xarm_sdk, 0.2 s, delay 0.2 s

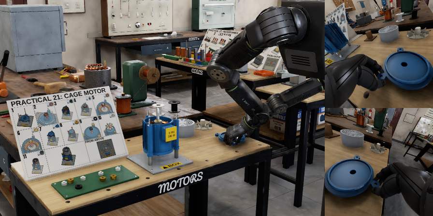R 497 -126 782, 5 41 -91, 99 -13 0, 13, tips 13 26 104, 20 53 106, 5 50 104, -8 34 51, -18 33 46. L 452 -3 782, 30 -26 -92, -66 -75 0, 14, tips 13 -25 104, 21 -52 106, 5 -51 104, -8 -33 51, -17 -33 46. Base. Camera -780 1198 1412, 80 -54 -27, -56 -83 -1
right.set_servo_cartesian([496.9, -126.3, 781.8, -180.0, -24.1, 82.8])
right.set_gripper_position(136)
right.move_thumb(12.9, 25.8, 104.3)
right.move_index(20.2, 52.7, 106.0)
right.move_middle(5.1, 49.9, 104.4)
right.move_ring(-8.2, 33.7, 50.8)
right.move_little(-17.8, 33.2, 45.8)
left.set_servo_cartesian([451.8, -3.4, 781.6, -179.8, -23.8, -41.4])
left.set_gripper_position(143)
left.move_thumb(12.6, -25.4, 104.1)
left.move_index(20.8, -51.8, 105.7)
left.move_middle(4.6, -51.4, 104.4)
left.move_ring(-8.0, -33.3, 50.9)
left.move_little(-17.3, -33.3, 45.9)
base.move(0.0, 0.0, 0.0)

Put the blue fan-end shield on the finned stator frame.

right.set_servo_cartesian([502.9, -130.1, 828.7, -180.6, -24.2, 81.0])
right.set_gripper_position(5)
right.move_thumb(15.3, 52.9, 92.3)
right.move_index(17.5, 35.7, 99.0)
right.move_middle(4.4, 39.7, 98.7)
right.move_ring(-8.2, 34.7, 47.5)
right.move_little(-17.9, 34.5, 43.3)
left.set_servo_cartesian([461.7, -5.0, 828.4, -179.4, -24.1, -43.5])
left.set_gripper_position(2)
left.move_thumb(14.8, -48.6, 95.1)
left.move_index(17.9, -38.0, 100.7)
left.move_middle(4.7, -42.2, 100.6)
left.move_ring(-8.0, -34.2, 48.4)
left.move_little(-17.9, -34.3, 42.9)
base.move(0.0, -0.1, 0.0)
